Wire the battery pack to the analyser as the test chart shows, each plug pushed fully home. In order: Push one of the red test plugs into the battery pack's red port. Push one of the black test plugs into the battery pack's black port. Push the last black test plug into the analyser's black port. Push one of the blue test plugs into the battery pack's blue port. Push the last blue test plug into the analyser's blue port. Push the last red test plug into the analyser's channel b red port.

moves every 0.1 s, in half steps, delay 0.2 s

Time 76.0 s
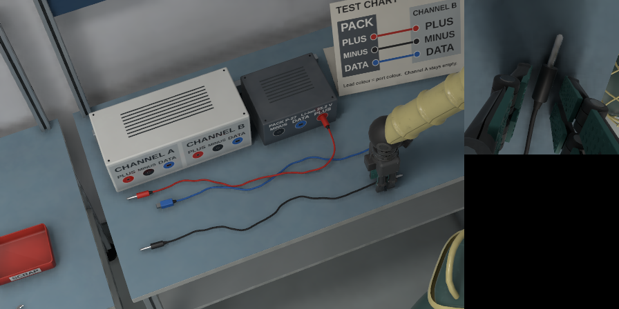C559 R571958502505600501527500404027e632802475

hold
hold
hold
R500486500502496499500
R500468500502490499500e534494491
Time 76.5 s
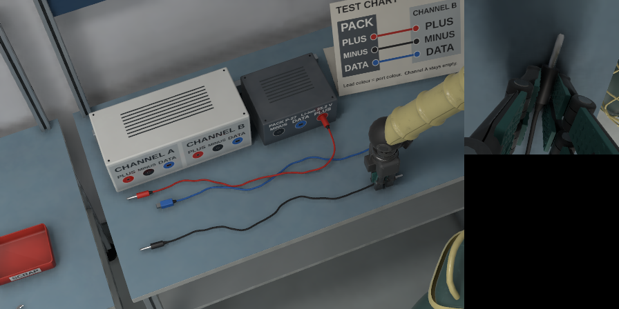C559 R571958502505600501527500404014e632802475

R493442499500478500500e564496492
R483424503498466501500e574500493
R465434508499458498500e553510509
R449458510499452498500
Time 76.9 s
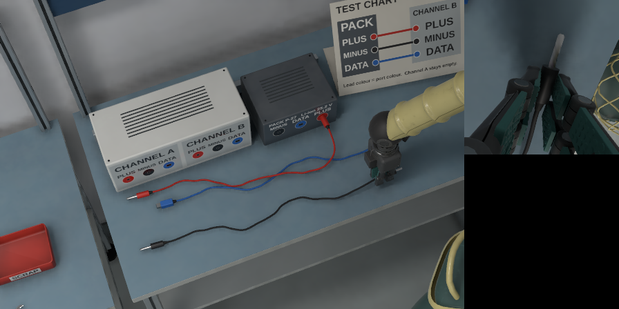C559 R569947502504600502543500410014e643801473

R435480515500448500500
R431492515500446500500e481528552
R432498513500446500500e476532556
R431500515499448503500e474532551
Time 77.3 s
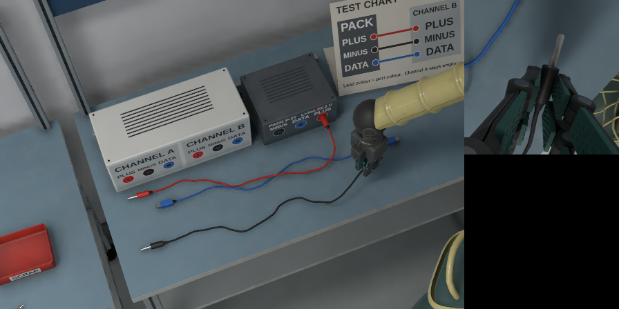C559 R556941505504600504574500433014e644806481

R431502515499448503500e472534548
R432500513500448500500e470534544
R432500513500448500500e469534543
R433500514501448502500e469534543
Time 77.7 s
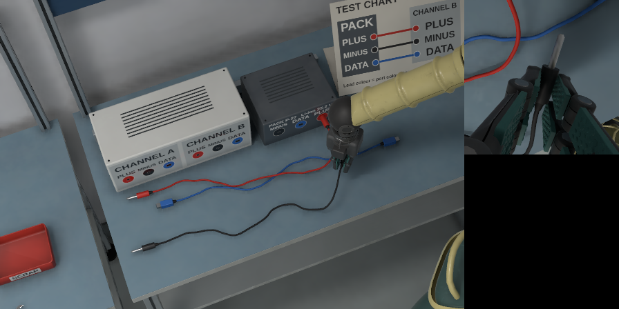C559 R541941508502600505595499468014e637813492

R433500514499450503500e468536541
R431500515499448503500e464538538
R429502516500448500500e461540537
R430506518500452500500e456540536
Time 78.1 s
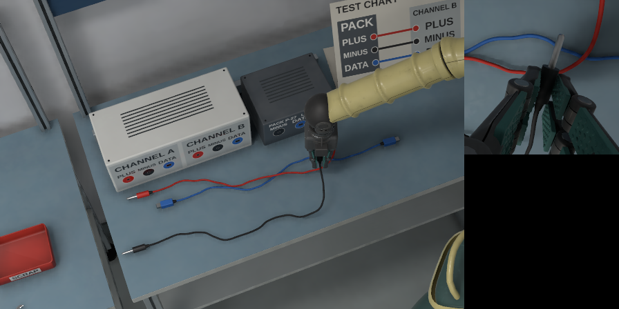C559 R526941512500600505600500507014e629821501

R438526528501466502500e452540533
R449542535501482502500e452538529
R467534535e467528518
R481516527e483516511
